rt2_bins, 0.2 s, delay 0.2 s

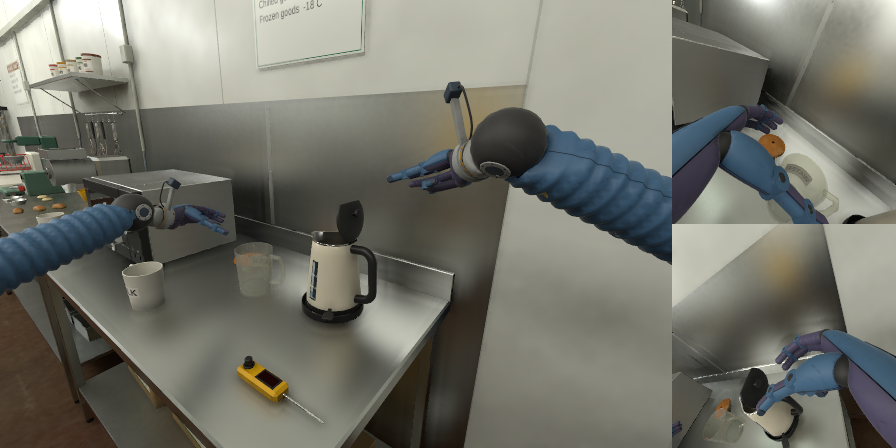R 717 -236 403, 71 60 -36, 60 -79 -14, 60, tips 15 4 143, 24 79 142, 6 79 142, -9 32 70. L 1019 182 228, 23 -87 -44, -97 -26 1, 116, tips 15 36 134, 23 -120 137, 6 -120 137, -10 -120 132. Camera 127 -14 494, 95 -14 -29, -14 -99 1

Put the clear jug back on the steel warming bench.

0 128 128 128 128 128 128 123 128 128 128 128 128 128 128 128 128 128 128 128 128 127 127 128 128 128 0 128 128 128 128 128 128 128 128 128 128 128 128
